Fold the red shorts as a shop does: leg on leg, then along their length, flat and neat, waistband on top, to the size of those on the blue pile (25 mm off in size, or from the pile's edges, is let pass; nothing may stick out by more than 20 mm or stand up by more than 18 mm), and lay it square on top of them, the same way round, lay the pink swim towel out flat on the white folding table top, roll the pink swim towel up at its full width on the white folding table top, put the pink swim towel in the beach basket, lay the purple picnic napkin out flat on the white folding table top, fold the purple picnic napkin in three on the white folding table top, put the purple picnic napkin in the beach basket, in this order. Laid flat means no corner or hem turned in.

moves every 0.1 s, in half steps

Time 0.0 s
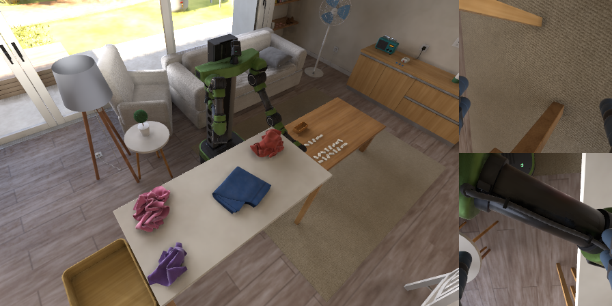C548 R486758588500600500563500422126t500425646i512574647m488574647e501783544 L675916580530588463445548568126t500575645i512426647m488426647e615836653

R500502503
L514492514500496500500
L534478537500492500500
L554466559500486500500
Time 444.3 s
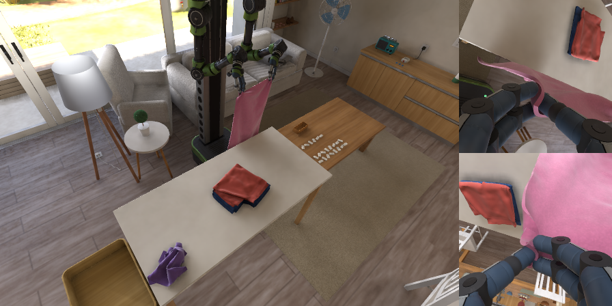C548 R533724590526585453556526579000t500491645i512506646m488503645e460731652 L585724632485585449455448427000t500508646i512494648m488497648e547730724

hold
hold
hold
hold
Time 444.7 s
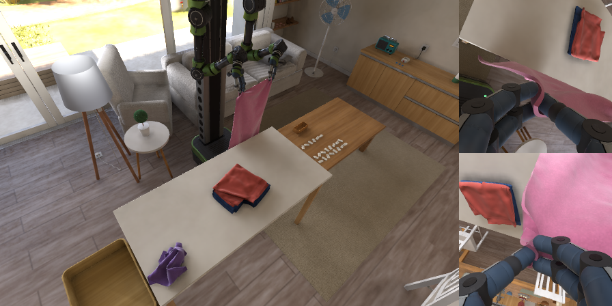C548 R533724590526585453555526579000t500491645i512506646m488503645e460731652 L585724632485585449455448427000t500508646i512494648m488497648e547730724

hold
hold
hold
hold
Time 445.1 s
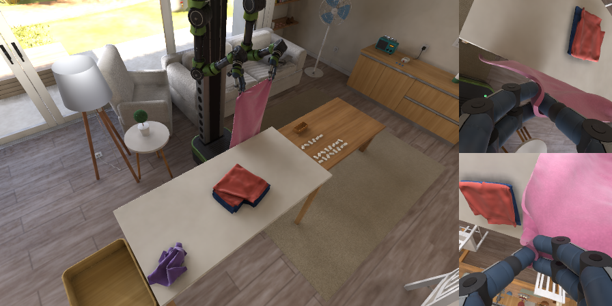C548 R533724590526585453555526579000t500491645i512506646m488503645e460731652 L585724632485585449455448427000t500508646i512494648m488497648e547730724

hold
R501512502 L501512502
R501516502e502506499 L501518502e502506499
R501526502e502516499 L501526502e502516499
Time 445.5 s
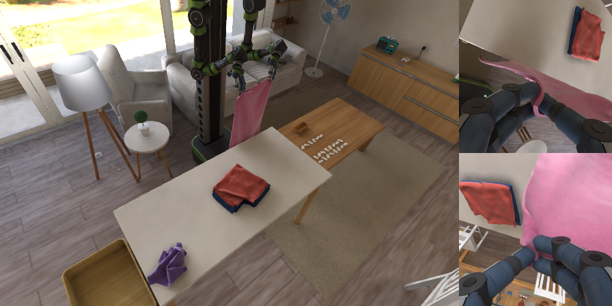C548 R533724590526585453555526579000t500491645i512506646m488503645e460731652 L586725632485585449455448427000t500508646i512494648m488497648e547731724

R500536503e500526500 L500536503e500526500
R500546503e500536500 L500544503e500536500
R500554503e500544500 L500554503e500544500
R500564503e498550501 L500564503e498550501
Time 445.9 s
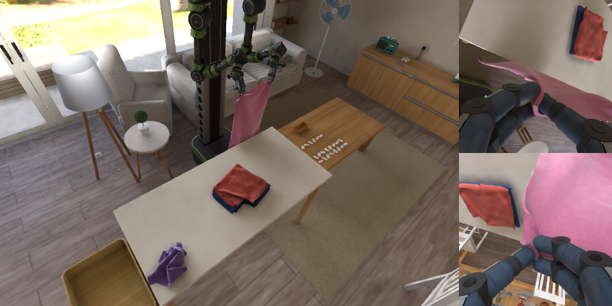C548 R533729590526585453555526579000t500491645i512506646m488503645e460736652 L585730632485585449455448427000t500508646i512494648m488497648e547736724

R500574503e494554502 L501574502e497554502
R501576502e494556502 L501578502e495556504
R500574500e496556501 L501576502e497556502
R500570500e498556501 L500570503e498556501
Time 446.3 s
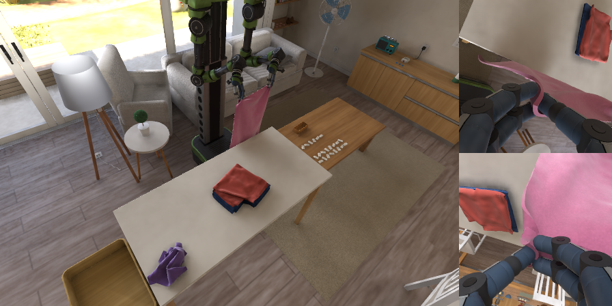C548 R533739590526585453555527579000t500491645i512506646m488503645e459744652 L586740632485585449455448427000t500508646i512494648m488497648e546744725

R500568503e500556500 L500566503e500556500
R500566503e500556500 L500566503e500556500
R500568503e500556500 L501568502e500556500
R500564503e502556499 L501566502e500556500
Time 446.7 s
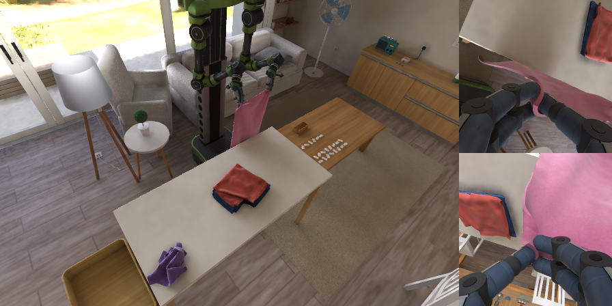C548 R533749590526585453555526579000t500491645i512506646m488503645e459753652 L585749632485585449455448427000t500508646i512494648m488497648e546753725

R500566503e500556500 L501568502e500556500
R501564502e502556499 L500566503e500556500
R501564502e502556499 L500564503e502556499
R501566502e500556500 L500566503e500556500
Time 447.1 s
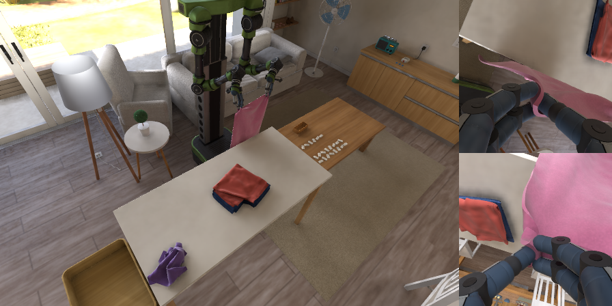C548 R533758590526585453555526579000t500491645i512506646m488503645e459762652 L585758632485585449455448427000t500508646i512494648m488497648e546762725

R498566501e500556500 L501566502e500556500
R498566501e500556500 L501566502e502556499
R498568501e500556500 L501568502e500556500
R500566503e500556500 L500566503e500556500
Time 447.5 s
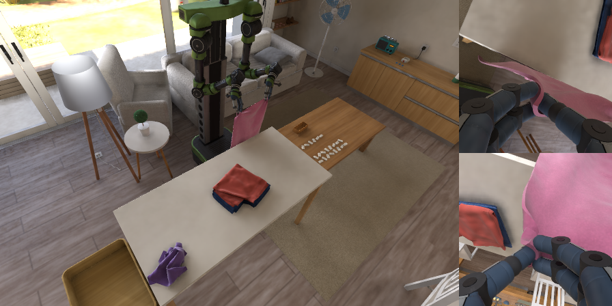C548 R533767590526585453555526579000t500491645i512506646m488503645e459771652 L586767632485585449455448427000t500508646i512494648m488497648e546771725

R501568502e500556500 L500568503e500556500
R501566502e502556499 L500566503e500556500
R501566502e500556500 L501566502e500556500
R500564503e502556499 L501564502e502556499
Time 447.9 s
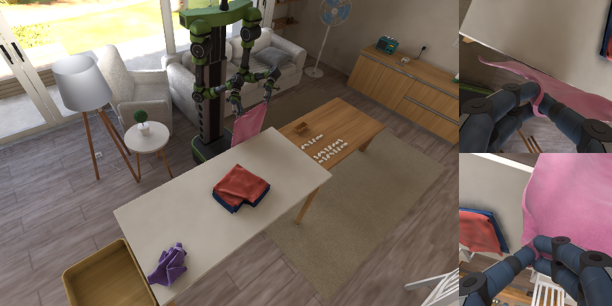C548 R533776590526585453555526579000t500491645i512506646m488503645e459781652 L585776632485585449455448427000t500508646i512494648m488497648e546780725

R500568503e500556500 L501568502e500556500
R500568503e500556500 L500568503e500556500
R500566500e500556500 L500566503e500556500
R500566500e500556500 L498566501e500556500
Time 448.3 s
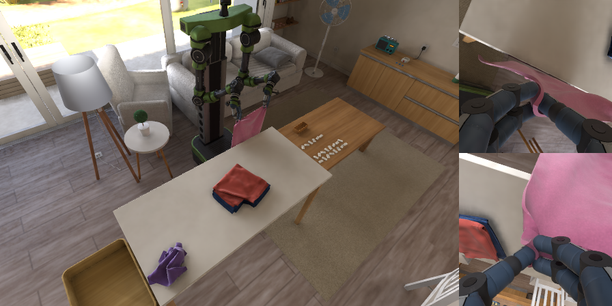C548 R533785590526585453555526579000t500491645i512506646m488503645e459790652 L586785632485585449455448427000t500508646i512494648m488497648e546790725

R500566500e500556500 L500566500e500556500
R500564503e502556499 L501566502e502556499
R500566503e500556500 L501566502e500556500
R500564503e502556499 L500566503e500556500
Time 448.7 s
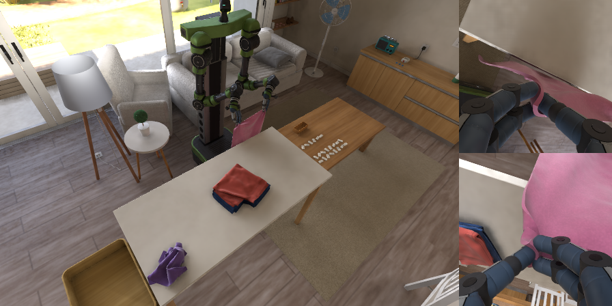C548 R533794590526585453555526579000t500491645i512506646m488503645e459799652 L586794632485585449455448427000t500508646i512494648m488497648e546799725

R501564502e502556499 L500564503e502556499
R501558502e506556498 L500558503e505556496
R501550502e509552498 L501550502e506552495
R498540501 L501540502
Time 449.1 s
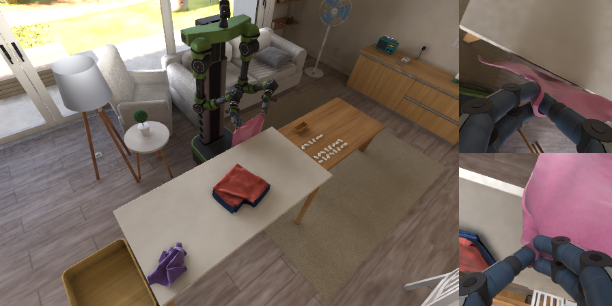C548 R533802590526585453556526579000t500491645i512506646m488503645e460808652 L585802632485585449455448427000t500508646i512494648m488497648e547807724

R498530501e503524500 L501530502e503524498
hold
hold
hold
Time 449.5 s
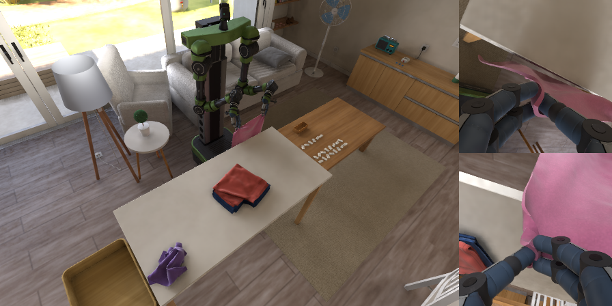C548 R533804590526585453556526579000t500491645i512506646m488503645e460811652 L586804632485585449455448427000t500508646i512494648m488497648e547811724

hold
hold
hold
hold
R513514484503500500500 L512514486500498500500
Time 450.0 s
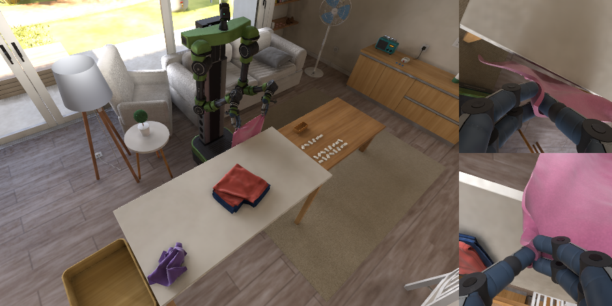C548 R533804590526585453555526579000t500491645i512506646m488503645e460811652 L586804632485585449455448427000t500508646i512494648m488497648e547811724

R528516468504502499500 L526518469502496499500
R540518453506504498500 L538520455
R544520450508504497500 L542522449503494500500
R543520448508504497500 L542520449503494500500
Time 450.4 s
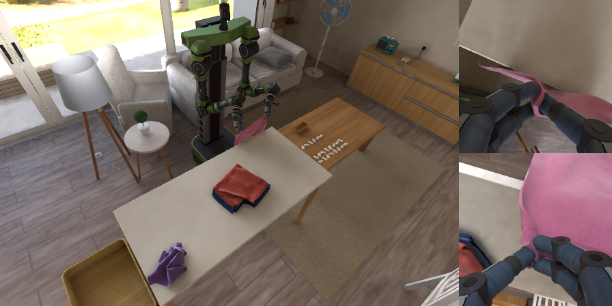C548 R539805583526586456557523579000t500491645i512506646m488503645e468811649 L591806624487585450457449425000t500508646i512494648m488497648e552811719

R543520448508504497500 L540520451502494499500
R542518449506504498500 L540520451502494499500
R543518448506504498500 L540520451502496499500
R543518448506506498500 L540520451503494498500
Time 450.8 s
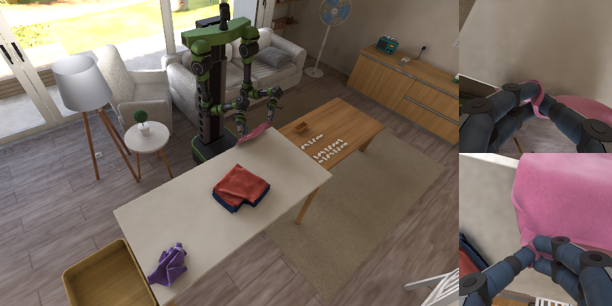C548 R546808574526588459559519578000t500491645i512506646m488504645e476810645 L598809616488586451459450423000t500508646i512494648m488497648e558810713

R543510448508506497500 L539510449
R543510448 L540508448500494497500
R543510448505502496500 L540508448499494498500
R543510448503502498500 L543508448496494498500
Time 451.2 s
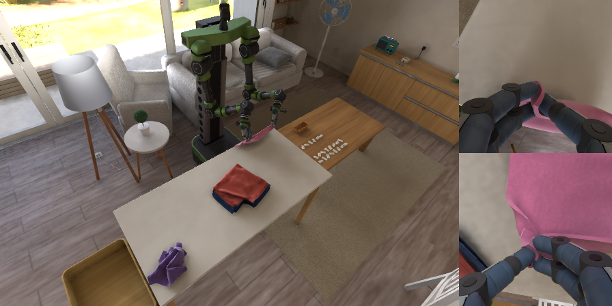C548 R553810566526589462561515578000t500491645i512506646m488504645e485808639 L604810607491587451461451422000t500508646i512494648m488497648e563809707

R543510448503502498500 L543508448496494498500
R542510447503502498500 L543510448496494498500
R542508447503502498500 L543510448496494498500
R543508445 L543512448496494498500
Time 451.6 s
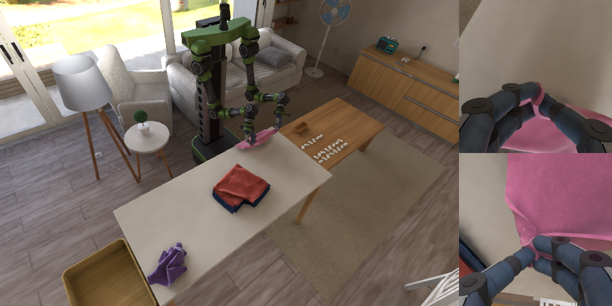C548 R560811557527589463562513577000t500491645i512506646m488504645e492806634 L611811599493586449463450421000t500508646i512494648m488497648e568807701

R543508448503502498500 L543512448498494497500
R544510450 L543512448498494497500
R543510448503502498500 L543510448498494497500
R545510447502502496500 L543512448496494498500
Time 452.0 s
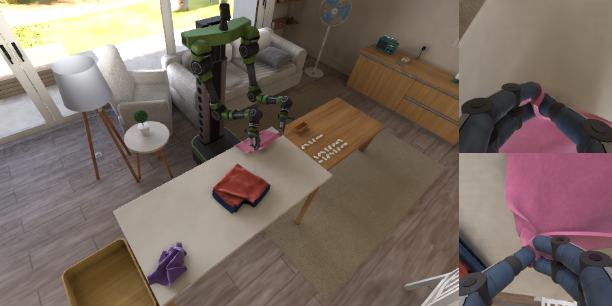C548 R566813549527590465563511577000t500491645i512506646m488504645e498802627 L618813591495585448465450421000t500508646i512494648m488497648e573805695

R545510447503502498500 L543510448496494498500
R545510447503502498500 L543512448496494498500
R543510448503502498500 L543510448496494498500
R543510448503502498500 L543510448496494498500
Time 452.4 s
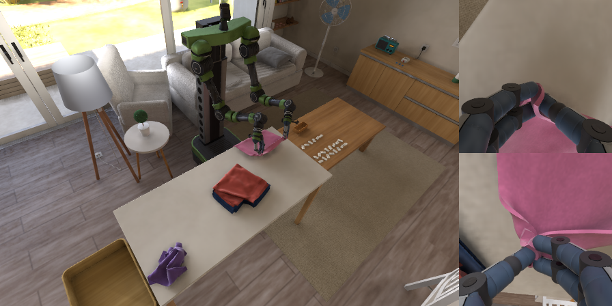C548 R575814539528590466564509576000t500491645i512506646m488504645e505797621 L626815581497584446467448421000t500508646i512494648m488497648e578802689

R543510448502502496500 L545508447495494497500
R543508448503502498500 L546510448496494495500
R543508448 L546510448498494497500
R543508448503502498500 L544510450498494497500
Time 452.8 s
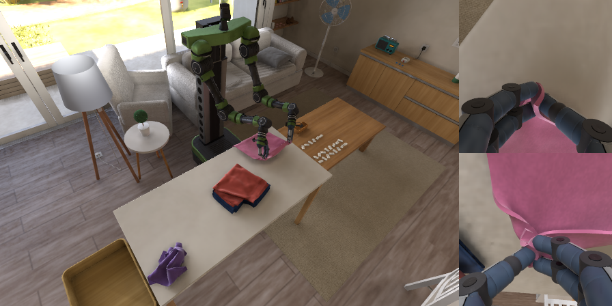C548 R582816530528590468565507576000t500491645i512506646m488504645e511791615 L633816572500583445469448421000t500508646i512494648m488497648e583797683

R545510447 L543510448496494498500
R543510445503502498500 L543510448496494498500
R542508449503502498500 L540510451496494498500
R528506465 L528508465
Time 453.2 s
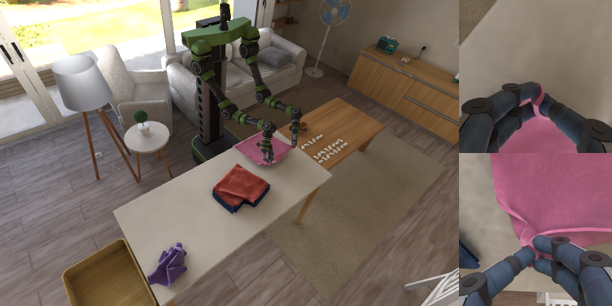C548 R589818522529591469566504575000t500491645i512506646m488504645e518782607 L640818563503582443471446421000t500508646i512494648m488497648e588792676

R514502482
hold
hold
hold
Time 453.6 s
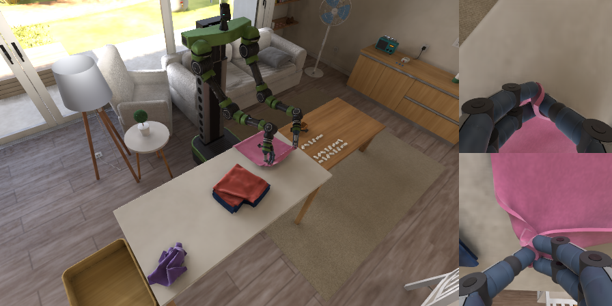C548 R590818520529591470566504575000t500491645i512506646m488504645e519780605 L641818562503582443471446421000t500508646i512494648m488497648e589790674

hold
hold
hold
R501498502 L500496503
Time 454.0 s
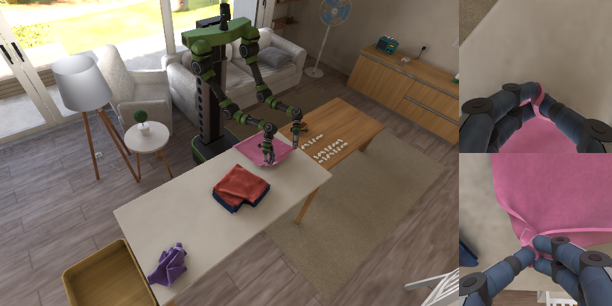C548 R590818520529591470566504575000t500491645i512506646m488504645e519780605 L641818562503582443471446421000t500508646i512494648m488497648e589790674

R501494502 L498492501
R501492502
L500496500
hold
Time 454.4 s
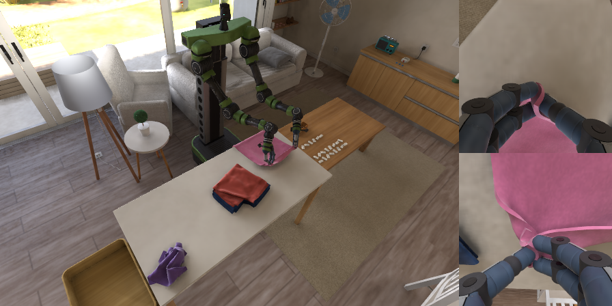C548 R590817520529591470566504575000t500491645i512506646m488504645e520779605 L641817562503582443471446421000t500508646i512494648m488497648e589790674

hold
hold
hold
hold
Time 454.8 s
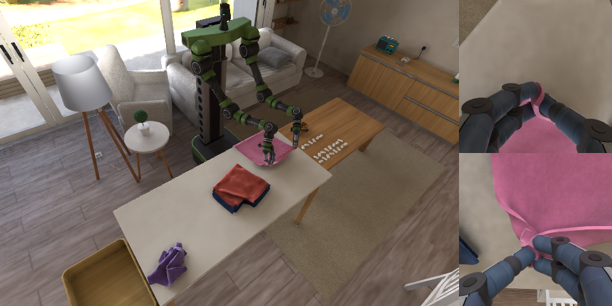C548 R590817520529591470566504575000t500491645i512506646m488504645e520779605 L641817562503582443471446421000t500508646i512494648m488497648e589790674

hold
hold
hold
L500500503
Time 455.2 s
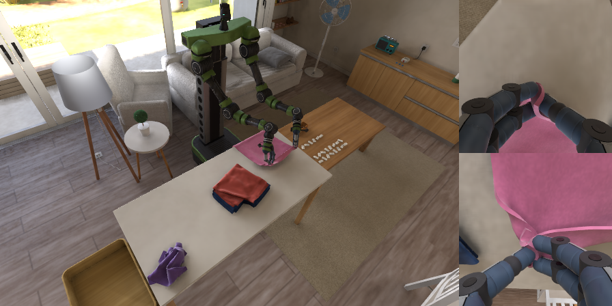C548 R590817520529591470566504575000t500491645i512506646m488504645e520779605 L641817562503582443471446421000t500508646i512494648m488497648e589790674

hold
B501500500
B506500500
B515500500
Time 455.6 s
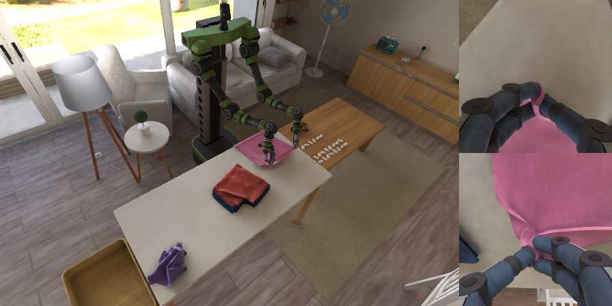C548 R591816519529591469566504575000t500491645i512506646m488504645e520779605 L642817561504582443471446421000t500508646i512494648m488497648e590790674

B526500500
B535500500
B542500500
B547500500
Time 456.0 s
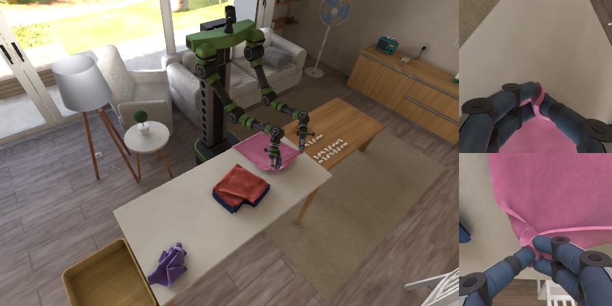C548 R599816508529591469566504575000t500491645i512506646m488504645e529779594 L650816550504582443471446421000t500508646i512494648m488497648e598790663

B549500500
B549500500
B547500500
B543500500
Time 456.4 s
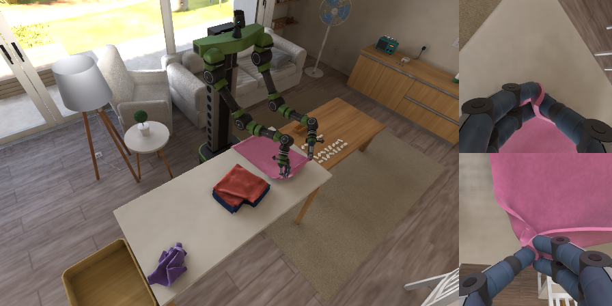C548 R614817491529591470566504575000t500491645i512506646m488504645e541780578 L665817533503582443471446421000t500508646i512494648m488497648e611790647

B537500500
B528500500
B519499500
hold
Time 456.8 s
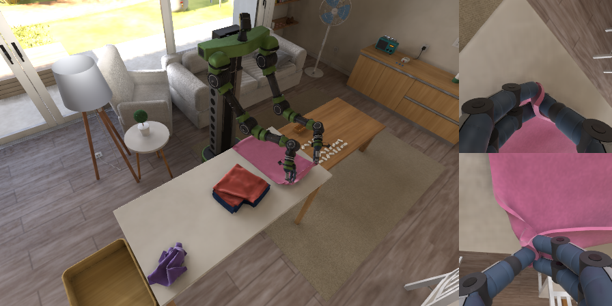C548 R620817482529591470566504575000t500491645i512506646m488504645e549780569 L672818524503582443471446421000t500508646i512494648m488497648e619790638

hold
hold
hold
hold
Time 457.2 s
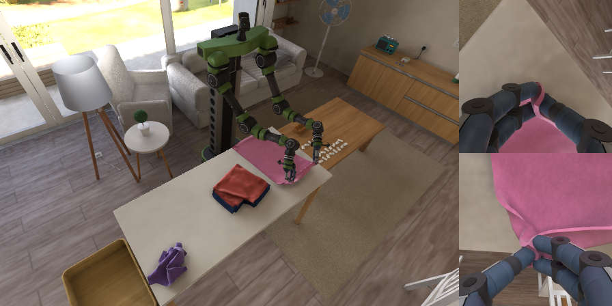C548 R620816483529591469566504575000t500491645i512506646m488504645e549780568 L671817525503582443471446421000t500508646i512494648m488497648e619790637

hold
hold
hold
hold
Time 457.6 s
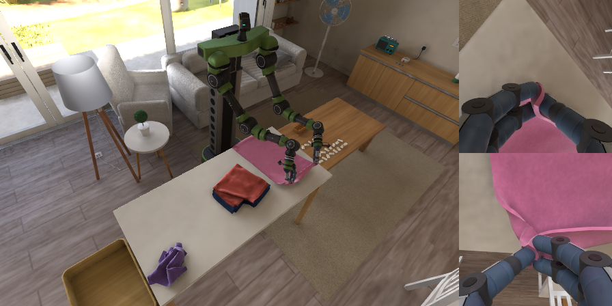C548 R620817483529591470566504575000t500491645i512506646m488504645e549780568 L671817525503582443471446421000t500508646i512494648m488497648e619790637

hold
hold
hold
hold
hold
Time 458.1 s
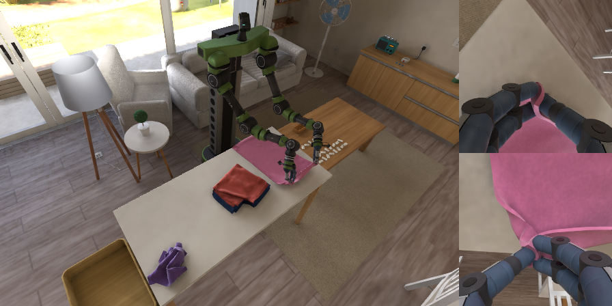C548 R620817483529591470566504575000t500491645i512506646m488504645e549780568 L671817525503582443471446421000t500508646i512494648m488497648e619790637

R500504497 L503504495499498498500
R504508492 L509510485
R506510488 L514514479499496498500
R507512487 L514516476499496498500
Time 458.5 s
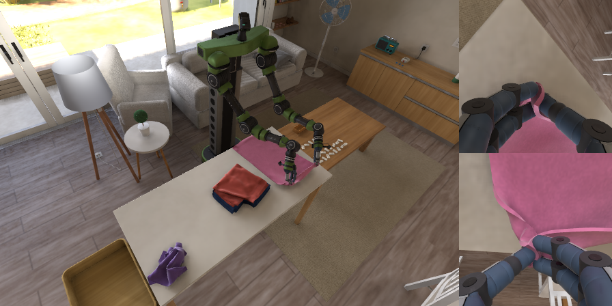C548 R621818481529591470566504575000t500491645i512506646m488504645e550778567 L673819522505582443472446421000t500508646i512494648m488497648e620789636

R507512487 L514514476496496498500
R507512487 L514514476496496498500
R507510487 L514514476496496498500
R507512489 L514514476498494497500
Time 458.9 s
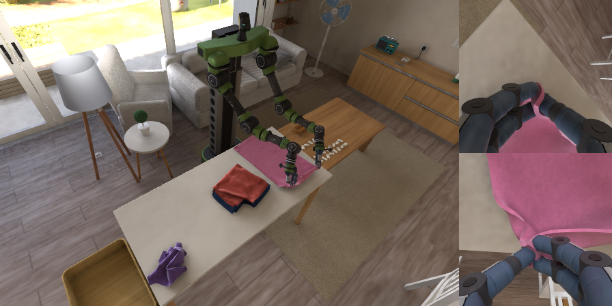C548 R622820479529591470566504575000t500491645i512506646m488504645e551776566 L675821518506581441473445421000t500508646i512494648m488497648e621786633

R507512489 L515516478498494497500
R507512487 L517514476
R507514487 L514518479496496498500
R506518488 L512522480
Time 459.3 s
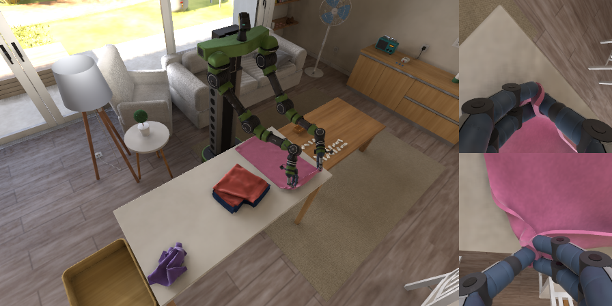C548 R624822477529591470566504575000t500491645i512506646m488504645e553773564 L678823514509580440475444421000t500508646i512494648m488497648e623782630

R506518488 L510524484499496498500
R503520488 L510524484499496498500
R503520488 L510524484
R504520486 L508526484497496500500
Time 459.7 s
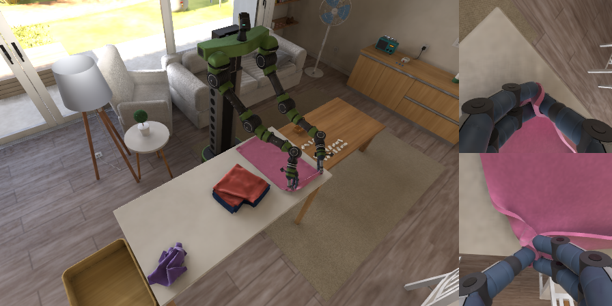C548 R624825474529591470566504575000t500491645i512506646m488504645e554769562 L680828511510579440476444421000t500508646i512494648m488497648e625779626

R504518486 L509524483
R506518488 L509524485
R502512493 L507516489499498498500
hold
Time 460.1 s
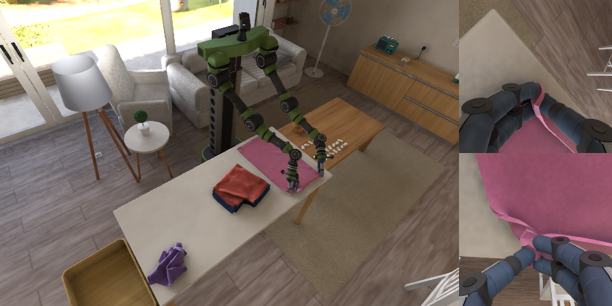C548 R626827472529591470566504575000t500491645i512506646m488504645e557764559 L681831509511579439477443421000t500508646i512494648m488497648e628772622

hold
hold
hold
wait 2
L498500504
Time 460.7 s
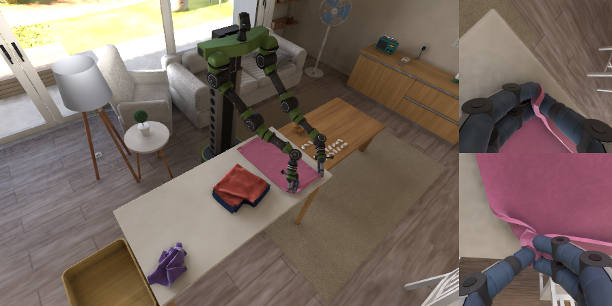C548 R625828472529591470566504575000t500491645i512506646m488504645e557764559 L681831508512579439477443421000t500508646i512494648m488497648e628771622

R497500502
hold
hold
R497500502
hold
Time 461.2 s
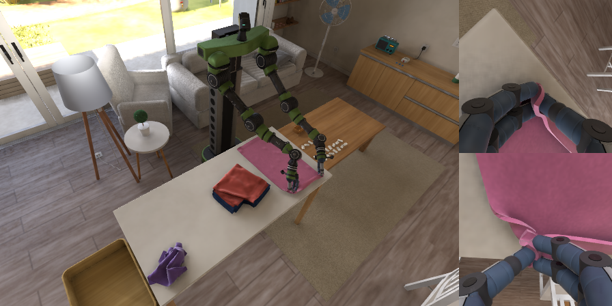C548 R625828472529591470566504575000t500491645i512506646m488504645e557764559 L681831509512579439477443421000t500508646i512494648m488497648e628772622

hold
hold
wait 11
R500494497
R501490494
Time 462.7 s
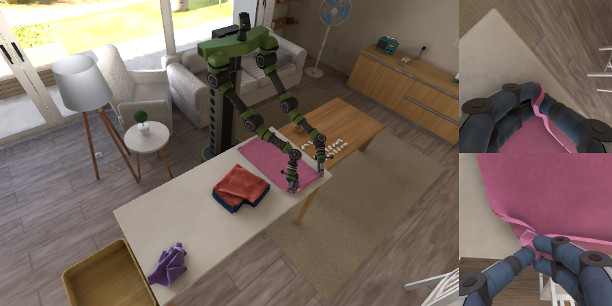C548 R625827472529591470566504575000t500491645i512506646m488504645e557764559 L681831509512579439477443421000t500508646i512494648m488497648e628772622

R503484490
R503482490
R503480488
R501482489
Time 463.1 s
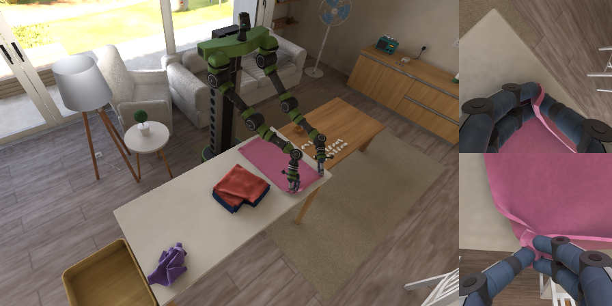C548 R626825470529591470566504575000t500491645i512506646m488504645e558761558 L681831509512579439477443421000t500508646i512494648m488497648e628772622

R499488493
hold
R498498501
hold
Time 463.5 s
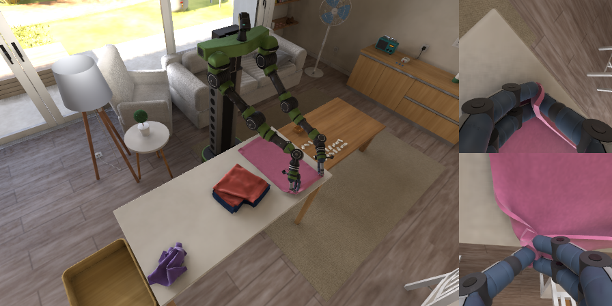C548 R626823469529591470566504575000t500491645i512506646m488504645e558758556 L681831509512579439477443421000t500508646i512494648m488497648e628772622

hold
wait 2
Rt500511494i500492496m500495498
R497496502t500498498i500505499m500508500
R497494502t500483500i500519501m500522502
